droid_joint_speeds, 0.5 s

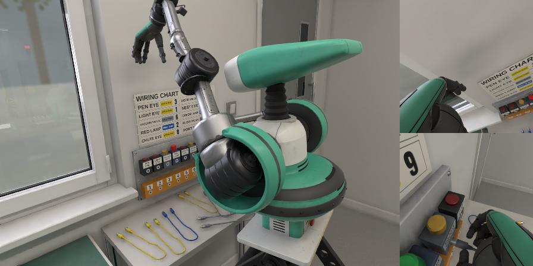R joints 99 74 -106 104 -128 83 -31, 517 -454 200, 49 6 -87, -20 -96 -17, 11, tips 17 28 106, 17 66 108, 7 44 74, -10 40 66, -21 39 59. L joints 142 -17 -85 9 -90 100 -154, 515 -20 690, 3 0 -100, -100 0 -3, 96, tips 15 12 123, 21 -106 124, 4 -106 125, -13 -107 122, -28 -104 102. Torso joints 319. Base. Camera -227 649 666, 60 -75 -27, -79 -61 -5

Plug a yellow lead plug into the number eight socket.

[0.04, 0.07, 0.05, 0.18, 0.02, 0.14, 0.04, 0.88, 0.000, 0.000, 0.000, 0.000, 0.000, 0.000, 0.000, 0.000, 0.000, 0.000, 0.000, 0.000, 0.000, 0.000, 0.000, 0.00, 0.01, 0.00, 0.02, 0.00, 0.00, 0.01, 0.00, 0.000, 0.000, 0.000, 0.000, 0.000, 0.000, 0.000, 0.000, 0.000, 0.000, 0.000, 0.000, 0.000, 0.000, 0.000, 0.000, 0.000, 0.000, 0.000]
